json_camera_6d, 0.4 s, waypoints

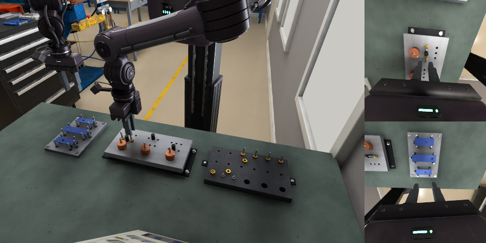R -389 -121 789, 0 79 61, -99 -10 13, 34. L -173 25 738, 0 79 61, 27 -59 76, 16. Base. Camera 571, 0 -79 -61
{"right": {"position": [-0.389, -0.121, 0.789], "rotation": [-0.159, 0.607, -0.778, -0.987, -0.095, 0.128], "gripper": 0.034}, "left": {"position": [-0.173, 0.025, 0.738], "rotation": [-0.963, -0.166, 0.212, 0.269, -0.590, 0.761], "gripper": 0.016}, "base": [0.000, 0.000, 0.000]}

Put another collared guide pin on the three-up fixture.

{"right": {"position": [-0.389, -0.121, 0.789], "rotation": [-0.166, 0.607, -0.777, -0.986, -0.101, 0.131], "gripper": 0.034}, "left": {"position": [-0.151, 0.013, 0.725], "rotation": [-0.965, -0.161, 0.206, 0.261, -0.595, 0.760], "gripper": 0.016}, "base": [0.001, 0.000, 0.000]}
